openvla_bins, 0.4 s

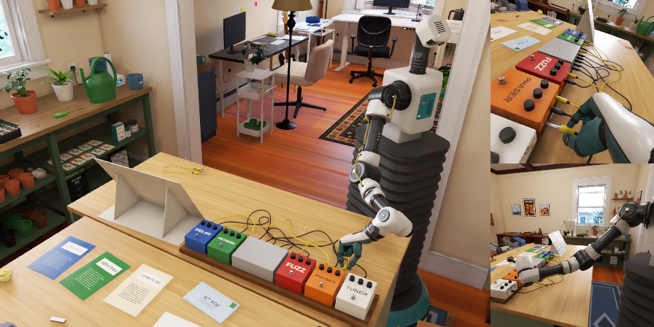R 348 350 1445, -17 97 17, -83 -24 51, 2, tips 15 34 124, 16 58 126, 7 45 65, -10 43 57, -22 41 52. Base. Camera 1051, 0 -88 -48

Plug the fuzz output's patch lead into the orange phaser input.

126 130 125 128 128 128 0 128 128 128 128 128 128 128 128 128 128 128 128 128 128 128 128 128 128
